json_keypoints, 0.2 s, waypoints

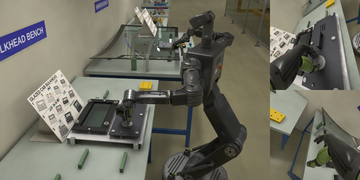R 378 -396 199, 0 0 -100, 98 18 0, 81, tips 15 -1 125, 24 94 126, 7 95 125, -10 40 66, -21 40 59. L 253 559 96, 0 0 -100, -81 59 0, 25, tips 15 -27 124, 24 -67 126, 6 -67 125, -10 -40 66, -21 -39 60. Base. Camera -417 1529 846, 48 -76 -43, -85 -53 -1
{"right": {"points": [377.2, -396.2, 318.5, 328.1, -405.3, 198.3, 427.2, -387.1, 198.7], "thumb": [15.2, -1.2, 124.6], "index": [23.7, 94.4, 126.0], "middle": [6.6, 94.6, 125.5], "ring": [-10.2, 39.9, 66.3], "little": [-21.1, 39.5, 59.2]}, "left": {"points": [253.1, 559.4, 216.5, 235.0, 572.8, 96.5, 271.8, 546.1, 96.5], "thumb": [15.3, -26.5, 124.5], "index": [23.8, -67.0, 125.7], "middle": [5.9, -67.0, 125.4], "ring": [-9.6, -39.9, 65.8], "little": [-21.0, -39.3, 59.5]}, "base": [0.0, 0.0, 0.000]}

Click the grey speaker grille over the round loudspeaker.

{"right": {"points": [377.1, -396.3, 318.6, 328.0, -405.3, 198.4, 427.0, -387.1, 198.8], "thumb": [15.4, -1.8, 124.6], "middle": [6.6, 94.4, 125.5], "ring": [-10.3, 39.9, 66.2], "little": [-20.9, 39.5, 59.2]}, "left": {"points": [253.4, 559.0, 212.9, 236.5, 571.6, 92.9, 271.1, 546.5, 93.0], "thumb": [15.3, -28.4, 124.0], "index": [23.3, -63.5, 125.3], "middle": [5.9, -64.4, 124.9], "ring": [-9.7, -40.0, 65.7], "little": [-21.4, -39.3, 59.1]}}
